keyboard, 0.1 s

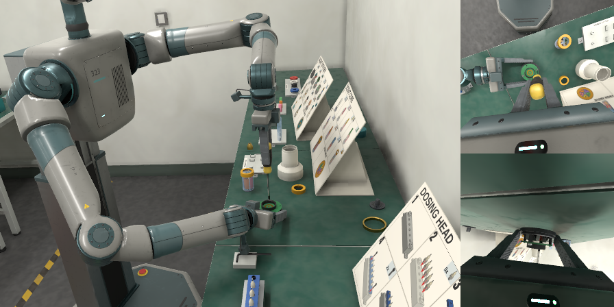R 58 762 1130, 41 44 80, -89 1 45, 91. L 63 589 1165, 1 100 2, 27 -2 96, 29. Base. Camera 780, -4 44 90, 100 9 0

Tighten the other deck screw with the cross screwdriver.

R> x10 L> e7 x29
